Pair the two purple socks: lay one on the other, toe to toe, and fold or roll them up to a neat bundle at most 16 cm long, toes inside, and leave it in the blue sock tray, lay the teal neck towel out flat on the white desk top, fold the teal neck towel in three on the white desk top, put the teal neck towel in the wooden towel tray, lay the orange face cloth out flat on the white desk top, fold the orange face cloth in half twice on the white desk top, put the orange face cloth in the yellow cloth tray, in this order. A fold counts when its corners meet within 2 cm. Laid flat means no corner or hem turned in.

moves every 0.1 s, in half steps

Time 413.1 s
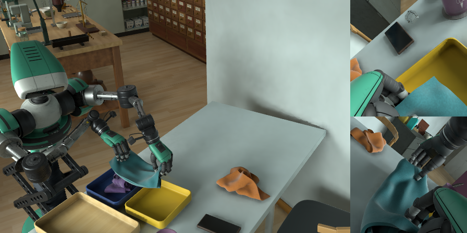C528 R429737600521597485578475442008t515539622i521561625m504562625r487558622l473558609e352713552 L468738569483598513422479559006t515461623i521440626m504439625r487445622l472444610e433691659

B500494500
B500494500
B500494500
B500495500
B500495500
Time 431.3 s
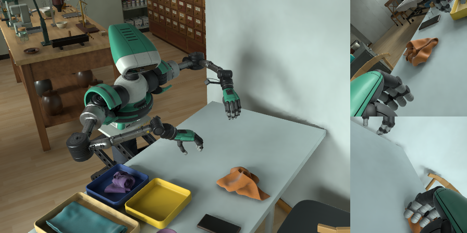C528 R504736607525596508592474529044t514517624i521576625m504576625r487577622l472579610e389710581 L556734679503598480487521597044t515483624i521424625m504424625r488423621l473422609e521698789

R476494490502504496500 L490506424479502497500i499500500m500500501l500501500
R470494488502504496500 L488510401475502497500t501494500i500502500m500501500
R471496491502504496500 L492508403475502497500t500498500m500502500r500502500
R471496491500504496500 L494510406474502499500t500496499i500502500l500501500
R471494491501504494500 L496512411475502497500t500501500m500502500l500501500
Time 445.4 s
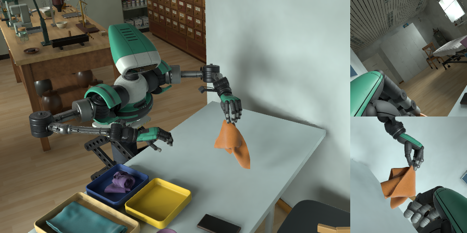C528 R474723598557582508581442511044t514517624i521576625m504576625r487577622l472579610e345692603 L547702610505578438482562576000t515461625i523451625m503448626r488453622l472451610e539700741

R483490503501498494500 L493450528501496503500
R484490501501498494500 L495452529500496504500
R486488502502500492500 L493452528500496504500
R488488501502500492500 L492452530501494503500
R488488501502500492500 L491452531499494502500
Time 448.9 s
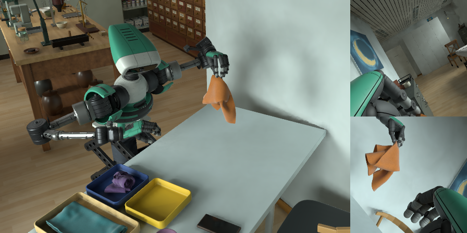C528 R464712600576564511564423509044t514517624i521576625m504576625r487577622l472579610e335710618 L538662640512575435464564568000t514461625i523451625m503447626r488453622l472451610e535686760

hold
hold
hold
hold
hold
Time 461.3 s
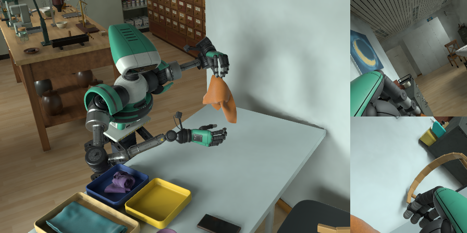C528 R536716616575509566566500425040t515519624i521574625m504574625r487575622l473577610e403731587 L538662640512575435464564568000t514461625i523451625m503447626r488453622l472451610e535686760

hold
hold
hold
hold
hold
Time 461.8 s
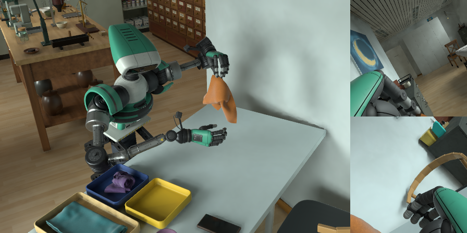C528 R536716616575509566566500425040t515519624i521574625m504574625r487575622l473577610e403731587 L538662640512575435464564568000t514461625i523451625m503447626r488453622l472451610e535686760

hold
hold
hold
hold
hold
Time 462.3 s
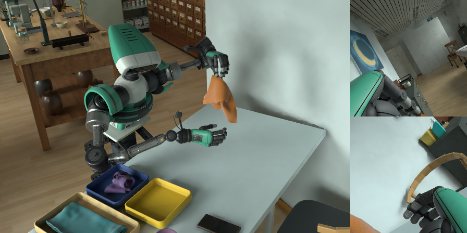C528 R536716616575509566566500425040t515519624i521574625m504574625r487575622l473577610e403731587 L538662640512575435464564568000t514461625i523451625m503447626r488453622l472451610e535686760

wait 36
Le495486511
Le492476516
Re500498500 Le488468521
Le487470518
R496500498 L501498503500504500500e489478519
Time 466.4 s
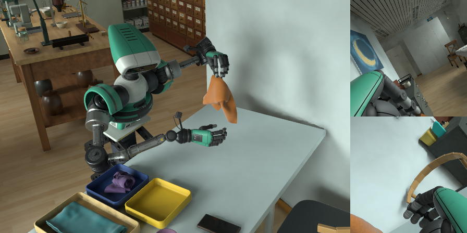C528 R536716616575509566566500425040t515519624i521574625m504574625r487575622l473577610e403731587 L538662640512575435464564568000t514461625i523451625m503447626r488453622l472451610e533680763

R488502497 L501500507500514500500
R481506493501498498500 L505504513500522500500
R478508491 L506504514502524501500
R478508491501498498500 L505502513502526501500
R479506492501498498500 L503502512502526501500
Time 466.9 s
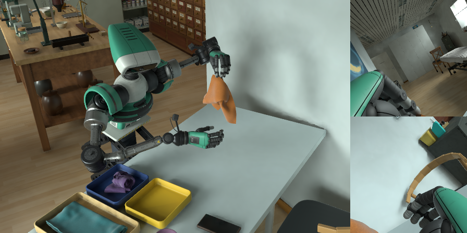C528 R532717614574508566567500425040t515519624i521574625m504574625r487575622l473577610e398730587 L538663642501576435475563574000t514461625i523451625m503447626r488453622l472451610e532682766

R479506492 L505504513501526503500
R479506492501498498500 L505502513499526502500
R481508493501498498500 L503502512500526500500
R483508494501498498500 L501502512500526500500
R482508496501498498500 L502502510502526501500
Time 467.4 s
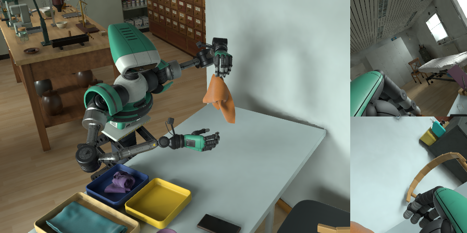C528 R528719612573506568568500427040t515519624i521574625m504574625r487575622l473577610e393728587 L539664646486576437492563577000t515461625i523451625m503448626r488453622l472451610e534687765

R482508496501496498500 L504504511502524501500
R483508498 L502504510503524499500
R483506498503498499500 L502504510503526499500e507504481
R482506500503498499500 L502504510502526501500
R485506499501498498500 L503502508502526501500
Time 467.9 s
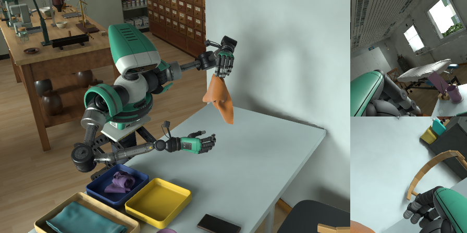C528 R524721612572505569569500428040t515519624i521574625m504574625r487575622l473577610e388728586 L539665648474577442507561579000t515461625i523451625m503448626r488453622l472451610e535689761

R488502503501496498500 L501502507502524501500
R488506506 L500504509503524499500
R490506506501498498500 L499504511501526498500
R490506506501498498500 L499502511501526498500
R492504507 L500502509502526501500
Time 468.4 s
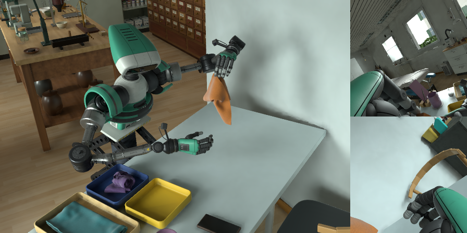C528 R521723613571503571571500429040t515519624i521574625m504574625r487575622l473577610e386728587 L539666651463578450524561576000t515461625i523451625m503448625r488453622l472451610e537691754

R492504507500496500500 L500504509502524501500
R492504507501496498500 L501504507503526499500
R490504506 L500504509503526499500e501488470
R489504508501498498500 L500502509503526499500
R489504508 L500502509501524498500
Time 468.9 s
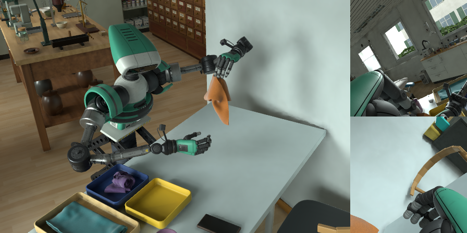C528 R518724614569502572572499431040t515519624i521574625m504574625r487575622l473577610e384728587 L539667653452579462542559569000t515461625i523451625m503449625r488453622l472451610e538689746

R489502508500496500500 L501502507501524498500
R490504506502496501500 L501504507503526499500
R491502505 L500502509503526499500
R493506505503498499500 L498504508501526498500
R492502507501496498500 L498504508501526498500
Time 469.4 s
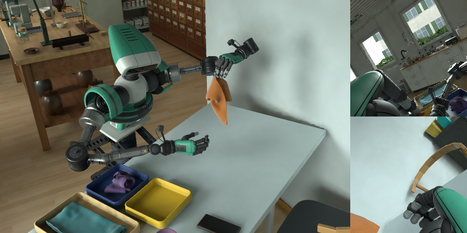C528 R516725616567501574574500433040t515519624i521574625m504574625r487575622l473577610e382727587 L539668656446580473556558559000t516461625i523451625m503449625r488453622l472451610e538688736

R492502507 L497502505503526499500
R492502507 L497502505503524499500e491480460
R491504505500498500500 L497502507501524498500
R493500505501496498500 L497502507501524498500
R493504505 L497506507501524498500
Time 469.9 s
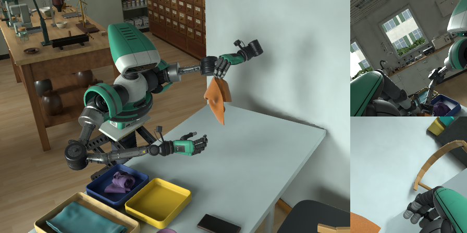C528 R514726618565501576576500435040t515519624i521574625m504574625r487575622l473577610e381725587 L538669658442580486568557546000t516461625i523451625m503449625r488453622l472451610e536684726

R493502505 L497504505501520498500e489462481
R494502504500498500500 L499500506501512498500
hold
hold
hold
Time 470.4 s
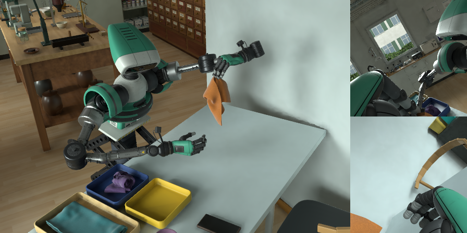C528 R513726619564500577577500436040t515519624i521574625m504574625r487575622l473577610e380725587 L538669659442581491573556540000t516461625i523450625m503450624r488453622l472451610e534679724

hold
hold
hold
hold
hold
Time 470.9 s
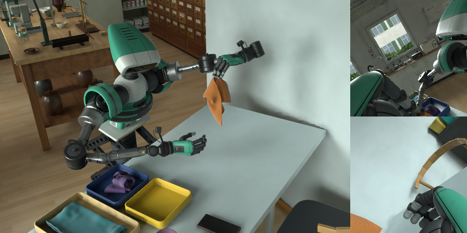C528 R513726618564500577577500436040t515519624i521574625m504574625r487575622l473577610e380725587 L538669659442581492572556540000t516461625i523450625m503450624r488453622l472451610e534679724

hold
hold
hold
hold
hold
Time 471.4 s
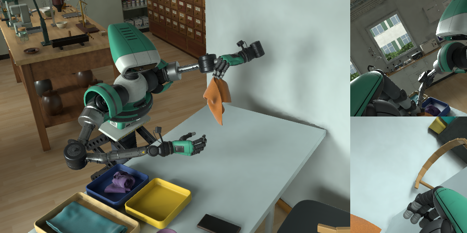C528 R513726618564500577577500436040t515519624i521574625m504574625r487575622l473577610e380725587 L538669659442581492572556540000t516461625i523450625m503450624r488453622l472451610e534679724

hold
hold
hold
hold
hold
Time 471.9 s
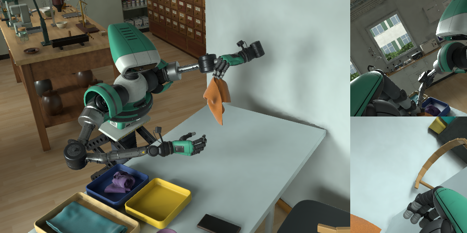C528 R513726618564500577577500436040t515519624i521574625m504574625r487575622l473577610e380725587 L538669659442581492572556540000t516461625i523450625m503450624r488453622l472451610e534679724

hold
hold
hold
hold
hold
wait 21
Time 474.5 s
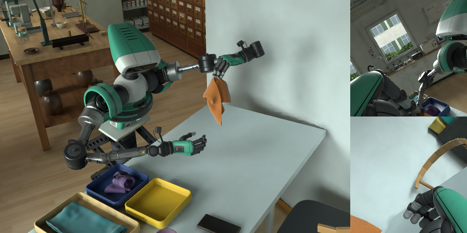C528 R513726618564500577577500436040t515519624i521574625m504574625r487575622l473577610e380725587 L538669659442581492572556540000t516461625i523450625m503450624r488453622l472451610e534679724

hold
hold
hold
hold
hold
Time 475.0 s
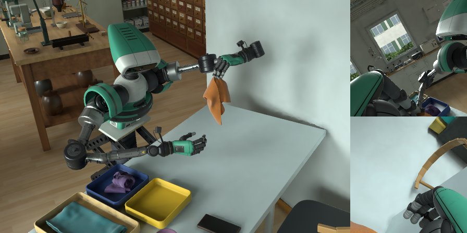C528 R513726618564500577577500436040t515519624i521574625m504574625r487575622l473577610e380725587 L538669659442581492572556540000t516461625i523450625m503450624r488453622l472451610e534679724

hold
hold
hold
hold
hold
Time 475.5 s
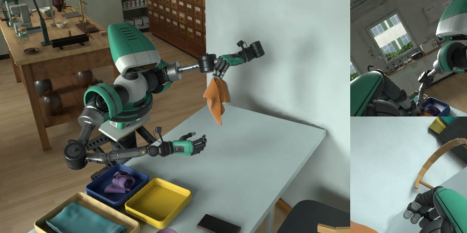C528 R513726618564500577577500436040t515519624i521574625m504574625r487575622l473577610e380725587 L538669659442581492572556540000t516461625i523450625m503450624r488453622l472451610e534679724

hold
hold
hold
hold
hold
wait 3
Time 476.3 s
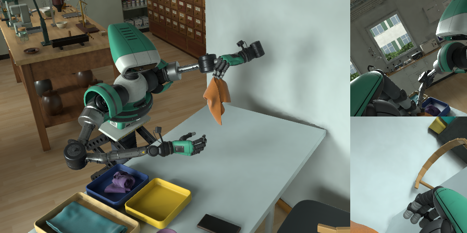C528 R513726618564500577577500436040t515519624i521574625m504574625r487575622l473577610e380725587 L538669659442581492573556540000t516461625i523450625m504450624r488453622l472451610e534679724

R501496503500490500500 L492500503500504500500
R502496505500482500500 L484500506501506498500
R502494501499478502500 L480500510503506499500
R503498504499478502500 L480498510503506499500
R502496505497476501500 L481498511
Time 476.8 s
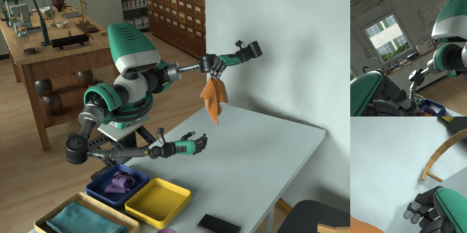C528 R513725620553500585585500447040t515519624i521574625m504574625r487575622l473577610e385713583 L534669661442581495574555537000t516461625i523450625m504450624r488453622l472451610e535680726

R503498508497476501500 L481498511500506500500
R505498509496476503500 L483500512e508516511
R506498512496478503500 L482500509500504500500
R507498512499478502500 L483500507501504498500
R507496512500478500500 L482496509501506498500e503512504
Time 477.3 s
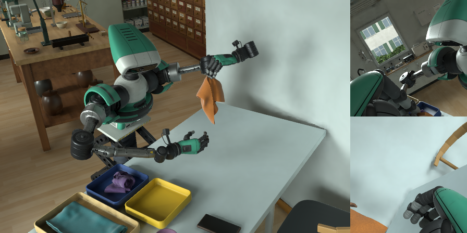C528 R514725622536502593593500464040t515519624i521574625m504574625r487575622l473577610e392707580 L530669663442582497576555535000t517461625i523450625m504450624r488453622l472451610e536683729

R507496512498476499500 L481498511
R507498512497478501500 L481502511500504500500
R510494516497478501500 L483498512500504500500e504514506
R509496518497478501500 L484498510500504500500
R510494520498478499500 L482498509500504500500
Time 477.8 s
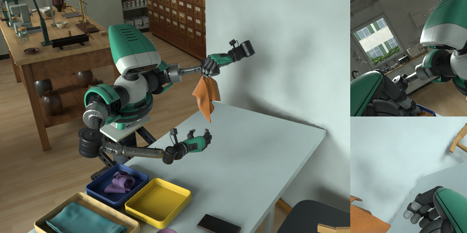C528 R515724626516504599599500484040t515519624i521574625m504574625r487575622l473577610e402705580 L526669666443582499578554532000t517461625i523450625m504450624r488453622l472451610e537687730

R512498521498478499500 L483500507500504500500
R514498522498478499500 L485500508501504498500
R515496523497478501500t500501500r500499500l500499500 L487500509501504498500
R515496525499478502500m500499500 L486498511
R516496528498478499500 L484498510500504500500
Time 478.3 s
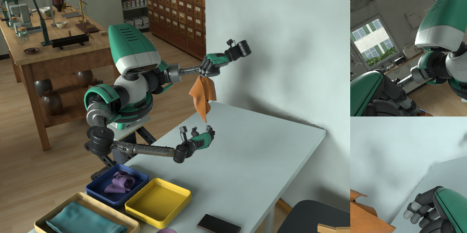C528 R518724632497505600600500503040t515520624i521574625m504574625r487575622l473577610e414704581 L522669668444583501579553530000t517461625i523450625m504450624r488453622l472451610e537688732

R516498528498480499500i500499500 L485498508
R517498528498480499500 L486498506500504500500
R517498528498480499500 L488498507
R517496528498480499500 L488498507500504500500
R513496520500486500500
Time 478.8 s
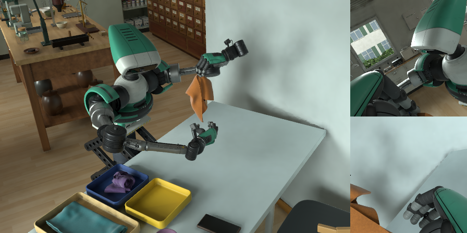C528 R521724638479507598598500521038t515520624i521573625m504574625r487574622l473576610e426704585 L519669670444583503580553528000t517461625i523450625m504450624r488453622l472451610e538689734

hold
R500498500500500500500 L498500499
R498498499
hold
hold
